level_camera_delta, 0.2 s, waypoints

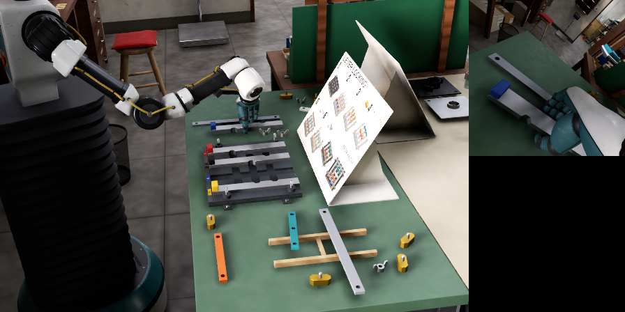R -12 862 1649, 0 100 0, -9 0 100, 40, tips 15 19 124, 21 74 125, 4 75 125, -13 76 122, -28 77 109. Base. Camera 877, -3 51 86, 100 5 0

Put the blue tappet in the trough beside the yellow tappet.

R500500500500500500493t500504500i500496500m500495500r500495500l500496500 B500500500
